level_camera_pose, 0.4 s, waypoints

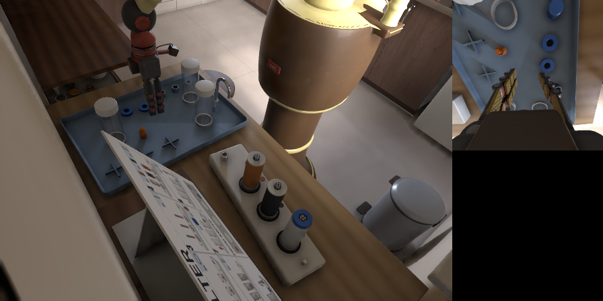R -178 649 718, 2 100 -1, -48 1 88, 54. Base. Camera 720, 6 77 64, 100 -8 0
R456662429502600499452501588054 B500500500

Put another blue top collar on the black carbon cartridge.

R446667440501600500452501588054
